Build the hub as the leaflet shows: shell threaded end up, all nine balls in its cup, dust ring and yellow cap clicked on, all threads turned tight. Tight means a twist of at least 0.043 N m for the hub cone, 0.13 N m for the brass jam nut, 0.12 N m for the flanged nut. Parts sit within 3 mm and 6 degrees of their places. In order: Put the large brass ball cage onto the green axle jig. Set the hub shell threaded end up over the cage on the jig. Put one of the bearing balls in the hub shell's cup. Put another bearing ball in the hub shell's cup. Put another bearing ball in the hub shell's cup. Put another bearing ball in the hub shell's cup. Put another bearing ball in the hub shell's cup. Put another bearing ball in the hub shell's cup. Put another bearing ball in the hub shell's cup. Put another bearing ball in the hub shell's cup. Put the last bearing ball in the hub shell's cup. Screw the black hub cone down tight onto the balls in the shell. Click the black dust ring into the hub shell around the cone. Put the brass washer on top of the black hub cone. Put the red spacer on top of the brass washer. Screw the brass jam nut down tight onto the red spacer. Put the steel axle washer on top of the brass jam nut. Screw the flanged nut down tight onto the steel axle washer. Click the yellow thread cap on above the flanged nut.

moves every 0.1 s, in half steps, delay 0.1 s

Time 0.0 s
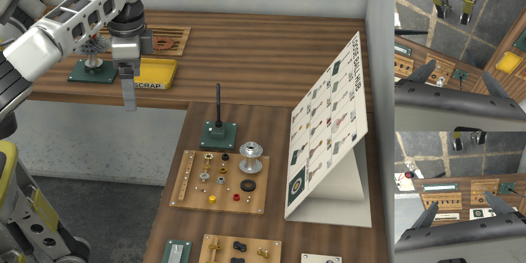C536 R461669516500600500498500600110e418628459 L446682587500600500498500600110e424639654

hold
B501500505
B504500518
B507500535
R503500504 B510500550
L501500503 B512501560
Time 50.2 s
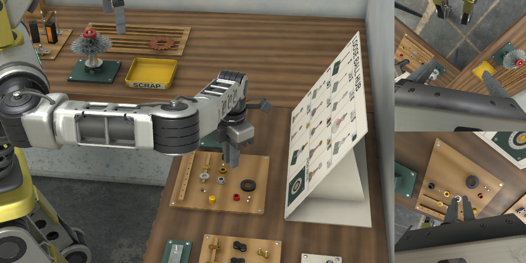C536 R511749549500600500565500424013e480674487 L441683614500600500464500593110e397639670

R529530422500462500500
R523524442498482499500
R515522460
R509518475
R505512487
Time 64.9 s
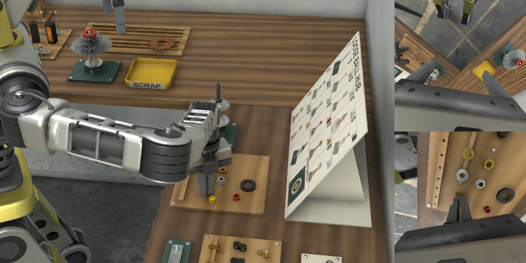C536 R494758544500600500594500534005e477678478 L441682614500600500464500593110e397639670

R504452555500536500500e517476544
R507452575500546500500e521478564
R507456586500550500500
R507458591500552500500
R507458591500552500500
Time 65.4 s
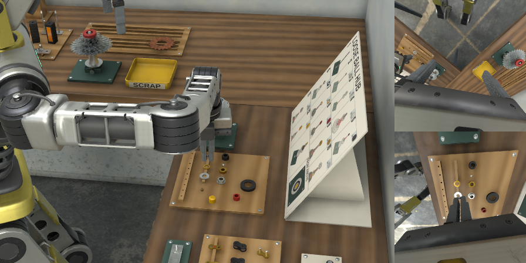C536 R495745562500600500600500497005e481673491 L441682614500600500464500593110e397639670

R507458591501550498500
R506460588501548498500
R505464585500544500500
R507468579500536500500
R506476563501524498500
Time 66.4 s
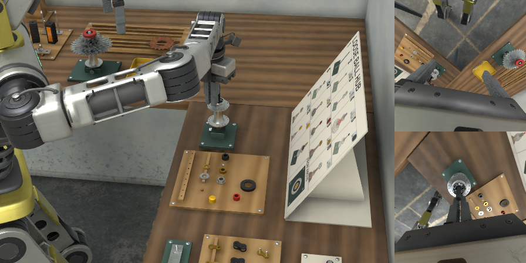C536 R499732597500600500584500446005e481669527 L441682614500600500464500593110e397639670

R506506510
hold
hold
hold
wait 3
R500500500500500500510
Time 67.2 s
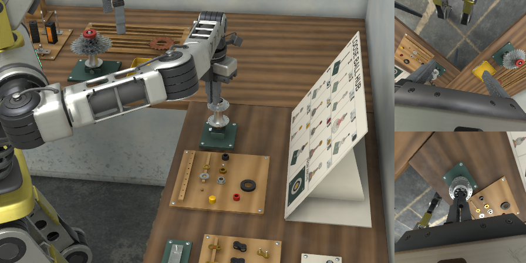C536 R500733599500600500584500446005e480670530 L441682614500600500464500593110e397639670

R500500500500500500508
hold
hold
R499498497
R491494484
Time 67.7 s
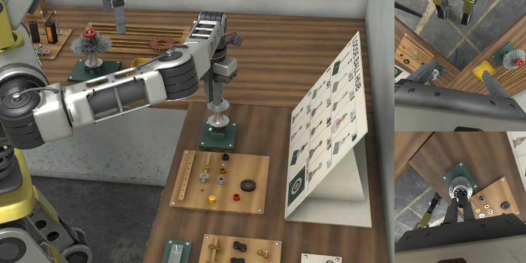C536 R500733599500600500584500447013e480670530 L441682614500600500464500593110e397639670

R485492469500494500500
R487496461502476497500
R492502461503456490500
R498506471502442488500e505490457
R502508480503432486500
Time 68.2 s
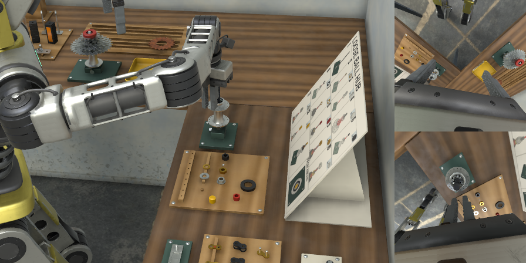C536 R497732591504600502592497462013e482668520 L441682614500600500464500593110e397639670

R504510484503428486500
R505514482503428486500
R506516485504428484500
R508518486504428484500
R508518486503428486500
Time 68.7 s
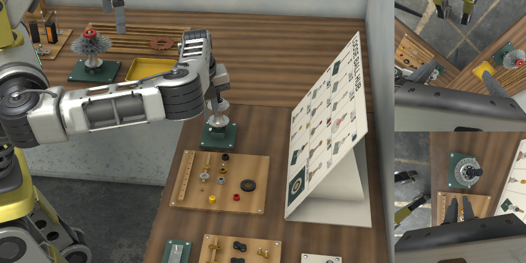C536 R499736586515598513593482533013e483669508 L441682614500600500464500593110e397639670

R506518485503428486500
R506518485504430484500e497508460
R506518485502430480500
R508518486499430477500
R509518484497432473500
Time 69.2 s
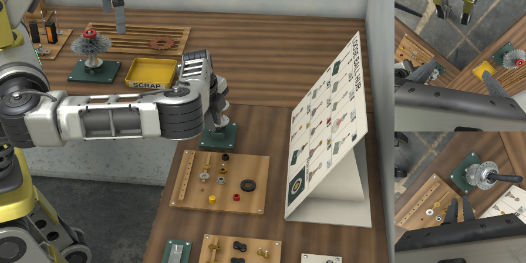C536 R500741582518595526548468582013e482672497 L441682614500600500464500593110e397639670

R510518483494434469500
R509516484493436467500
R509518484492436466500
R509518484492434466500e494498478
R507518483493434467500e492496473
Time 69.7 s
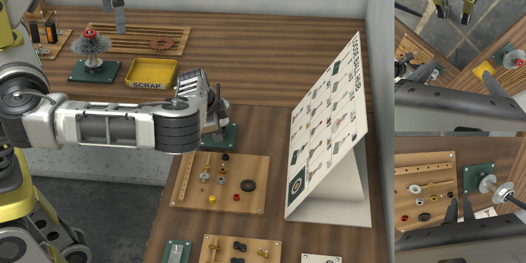C536 R503745578526590534489468594013e481674491 L441682614500600500464500593110e397639670

R508514486494436465500
R508516486494436465500
R505516487493436467500
R504514489494442469500
R503512490494450474500
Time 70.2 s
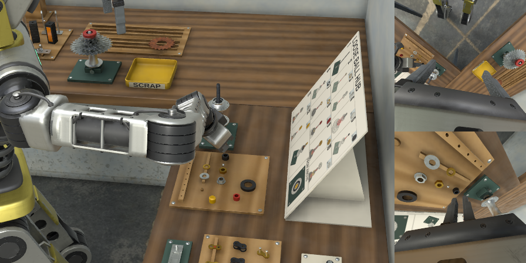C536 R505750574530583547425490565013e479674483 L441682614500600500464500593110e397639670

R503510490495468484500
R505510491499488493500
R503516490
R504522489500500500500
R502516492
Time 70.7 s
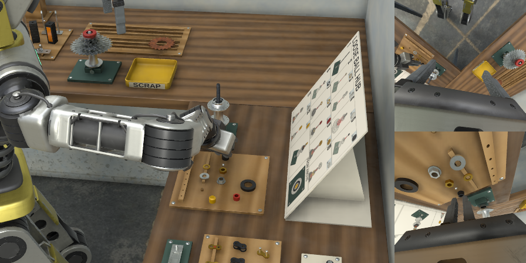C536 R505754571529581551413500549013e478675481 L441682614500600500464500593110e397639670

hold
hold
hold
R500508500
R500516500
R500518500
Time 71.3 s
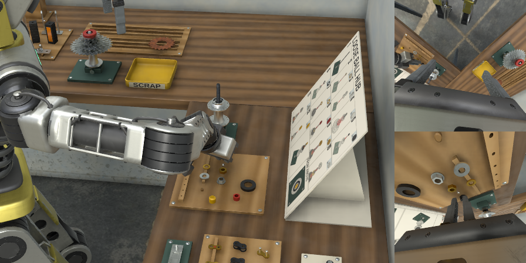C536 R506756571529581551413500549013e478677481 L441682614500600500464500593110e397639670

R502514501
R500508500
R500504500
hold
hold
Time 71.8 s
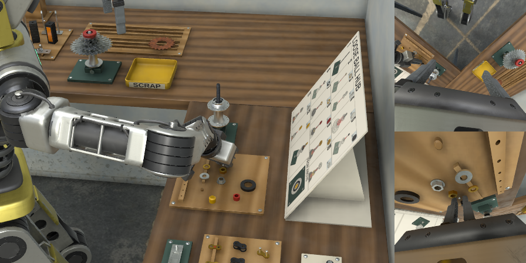C536 R506759571529581551413500549013e478678481 L441682614500600500464500593110e397639670

R500500500500500500493
hold
hold
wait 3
R500482504499502502500
R503464511497508505500e505468516
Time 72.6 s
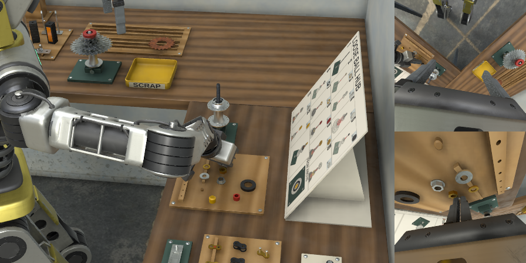C536 R506759571529581551413500550005e478677481 L441682614500600500464500593110e397639670

R508454523491526516500
R514454533485546526500
R518452546480558532500
R517454555478562536500
R514454561479564538500
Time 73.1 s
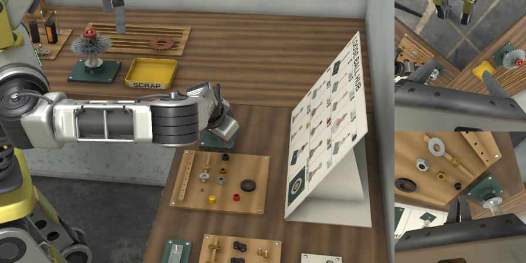C536 R509746579526592530438492578005e482667501 L441682614500600500464500593110e397639670

R514454561479564538500
R514454561482560533500
R513456560485554528500
R509460550487540520500
R505468541488528514500
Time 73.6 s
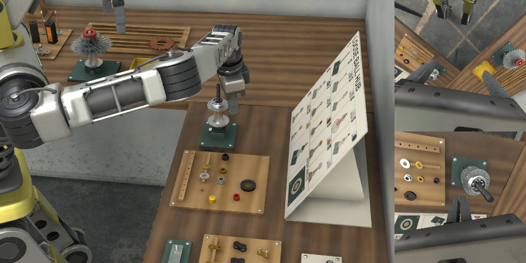C536 R513734596504600505490496599005e480667531 L441682614500600500464500593110e397639670

R490484526493516508500
R475502512
R475512500501502498500
R480512498
R488508500
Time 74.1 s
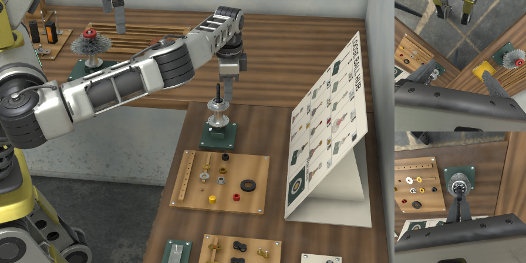C536 R508732601500600500501500600005e478667536 L441682614500600500464500593110e397639670

R496504500
hold
hold
R500500500499500502510
R500500500499500502508
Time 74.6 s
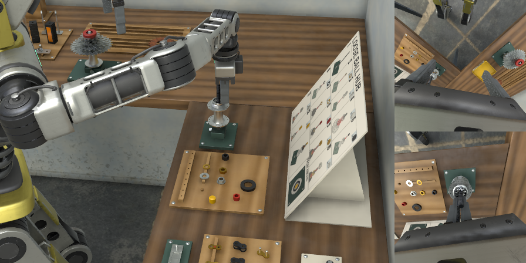C536 R507733601500600500501500600005e478667535 L441682614500600500464500593110e397639670

R500500500500500500500
R500500500
R502498501
R514494499500498500500
R524490493500494500500
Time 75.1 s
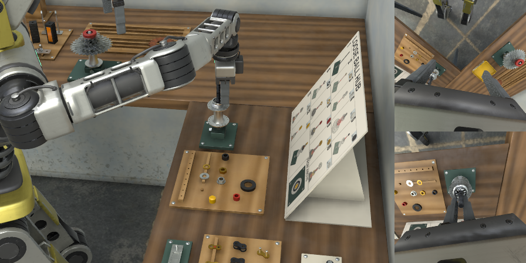C536 R508733601500600500501500600013e478667536 L441682614500600500464500593110e397639670

R526492478500478500500
R523494458500462500514
R507504438500446500500
R484514425500436500500e519486412
R474524424500432500500e514488412
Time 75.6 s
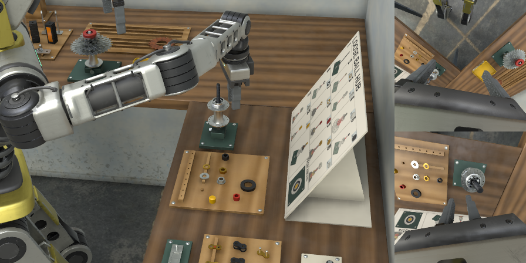C536 R512732592500600500474500597027e480667528 L441682614500600500464500593110e397639670

R474534431500434500500
R481554448500442500500
R488572468500454500500
R494572485499472502500
R498558495499486502500
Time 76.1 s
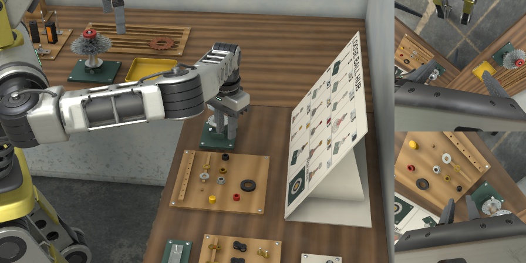C536 R507746576500600500424500566027e483672511 L441682614500600500464500593110e397639670

R500542500
R500528500
R499514502
hold
R500502500
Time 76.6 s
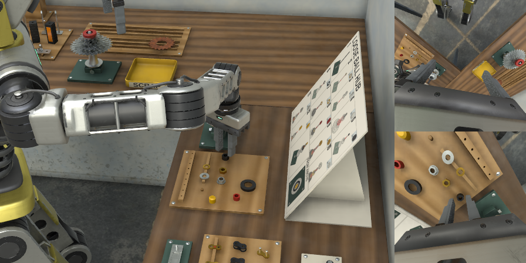C536 R507754575499600500422500563027e484675512 L441682614500600500464500593110e397639670

hold
hold
hold
R500508500
R500516500
R500518500
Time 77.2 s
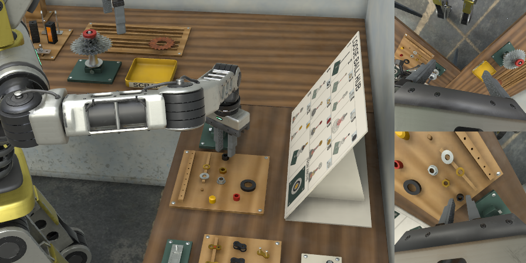C536 R506756575499600500422500563027e484676512 L441682614500600500464500593110e397639670

R500514500
R500508500
hold
hold
R500500500500500500484
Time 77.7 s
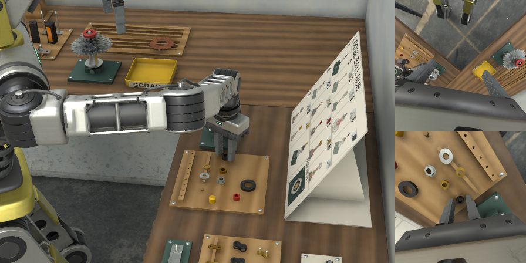C536 R507758575500600500422500563027e484677512 L441682614500600500464500593110e397639670

hold
R500502500
hold
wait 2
R500484500
R500464500
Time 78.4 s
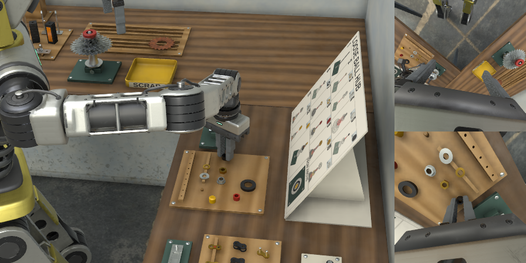C536 R506758575499600500422500563015e484677512 L441682614500600500464500593110e397639670

R500438504
R499420511500498500500
R498410524500494500500e495452513
R495410538500492500500
R493414553498490499500
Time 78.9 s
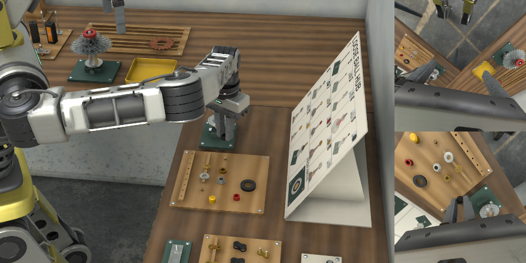C536 R506739579500600500421500561015e483666514 L441682614500600500464500593110e397639670

R493420562498490499500
R492422564500490500500
R492428564502490501500
R494444561
R493468553500496500500
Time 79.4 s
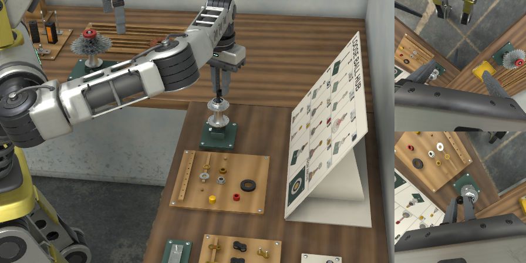C536 R504718596500600500415499553015e478660530 L441682614500600500464500593110e397639670

R495496534
R497516514
R501516503
hold
hold
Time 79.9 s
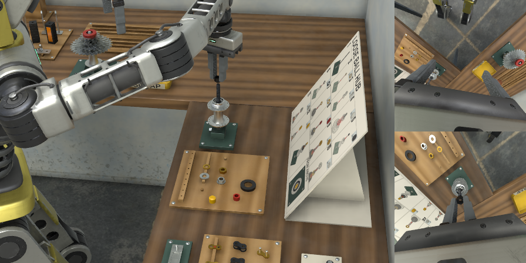C536 R503718602500600500415500552015e477661535 L441682614500600500464500593110e397639670

hold
R501506498
R501514498
R500518500
R500518500
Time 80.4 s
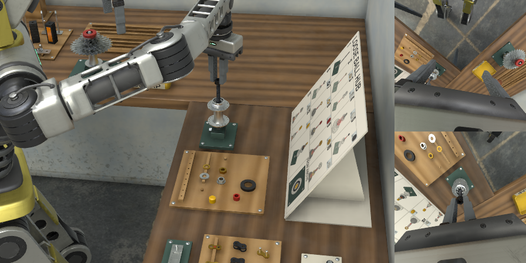C536 R503720602500600500415500552015e478662535 L441682614500600500464500593110e397639670

R500526500
R500536500
R500540500
R500536500
R500528500
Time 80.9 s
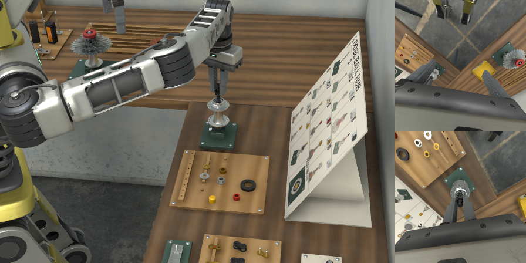C536 R503728602500600500415500552015e478666535 L441682614500600500464500593110e397639670

R500520500500508500500
R500510500500540500500e498494503
R500504500501574498500
R500502500498596499500
R500502500500606500500
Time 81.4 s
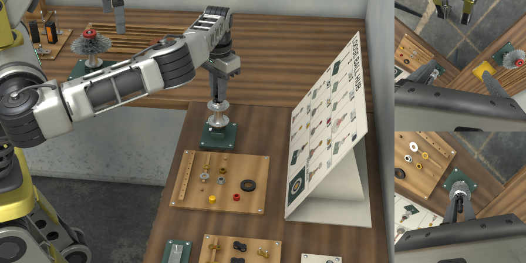C536 R503731602500600500449500586015e478666535 L441682614500600500464500593110e397639670

R500502500500610500500
R500502500500612500500
R500502500500612500500
R500502500500612500500e495486504
R500502500500612500500
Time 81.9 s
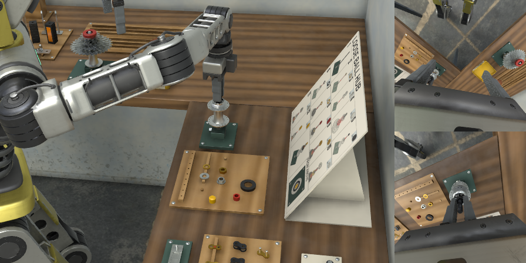C536 R503731602500600500548500588015e477663536 L441682614500600500464500593110e397639670

R500502500500610500500
R500502500500610500500
R500502500500612500500
R500502500500612500500e493486508
R500502500500610500500
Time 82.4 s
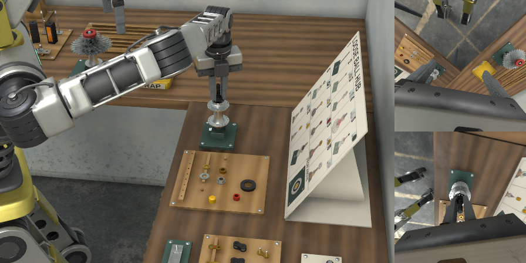C536 R503731602500600500600500502015e476660537 L441683614500600500464500593110e397639670

R500502500500610500500
R500502500500612500500
R500502500500612500500
R500502500500610500500e491484511
R500502500500610500500e496492507
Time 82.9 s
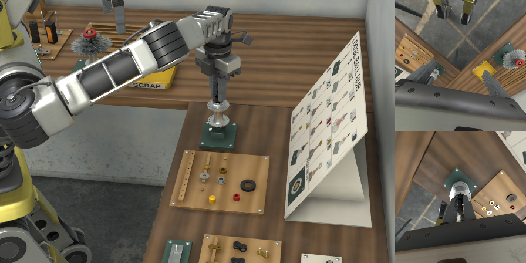C536 R503731602500600500553500415015e474657539 L441682614500600500464500593110e397639670

R500502500500612500500
R500502500500612500500e500500500
R500502500500610500500
R500502500499610502500e503508499
R500502500499612502500
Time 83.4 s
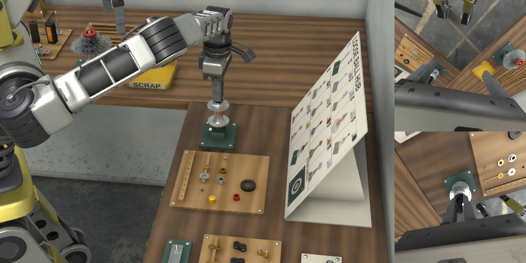C536 R503732602500600500453500412015e474656539 L441682614500600500464500593110e397639670

R500502500500612500500e501502498
R500502500500610500500
R500502500500604500500e501502503
R500502500500590500500
R500502500500554500500
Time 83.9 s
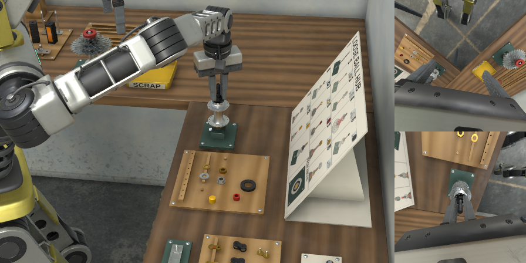C536 R503732602500600500402500482015e474656539 L441682614500600500464500593110e397639670

R500502500499520502500
hold
hold
R500502500500462500510
R500502500500424500509
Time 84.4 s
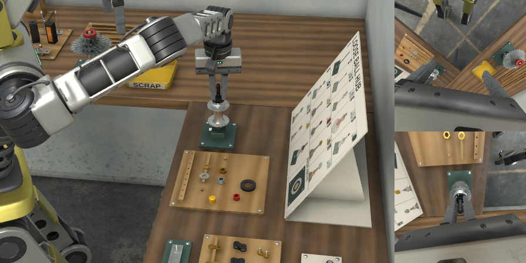C536 R503732602500600500401500488020e474656539 L441682614500600500464500593110e397639670

R500502500500404500500
R500498500500394500500
R500498500500390500500
R503500499500390500500
R502500501500390500500
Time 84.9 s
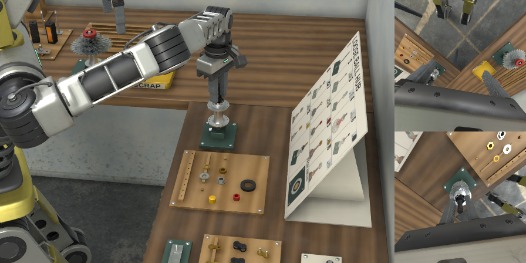C536 R503732602500600500446500416024e476659538 L441682614500600500464500593110e397639670

R500500500500388500500
R500500500502388501500
R500500500502388501500e504506497
R500500500500390500500
R499500502501390498500
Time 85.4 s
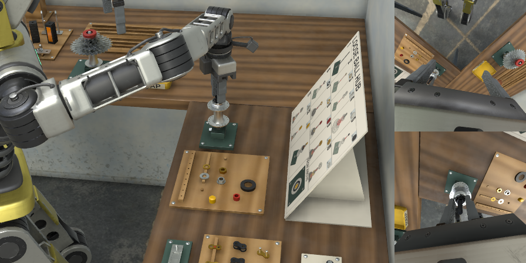C536 R503732602500600500554500416024e477663536 L441682614500600500464500593110e397639670

R500500500500388500500
R501500498500388500500
R500500500500390500500
R500500500500390500500
R500500500500388500500
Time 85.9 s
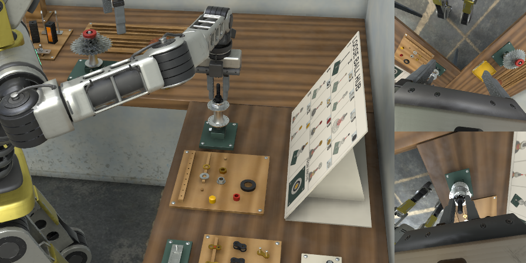C536 R503732602500600500600500504024e478666535 L441682614500600500464500593110e397639670

R500500500500388500500
R500500500500390500500
R500500500500390500500
R500502500500388500500e501504498
R500500500500388500500
